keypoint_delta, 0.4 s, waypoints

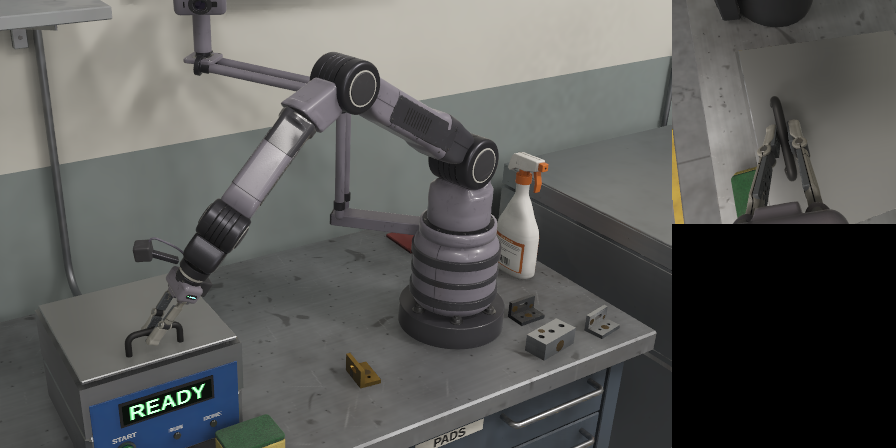R -259 708 1107, -54 84 -7, -50 -26 83, 9. Camera 919, 1 43 90, 100 -1 0

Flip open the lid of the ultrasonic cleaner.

R498488502498499505503501497
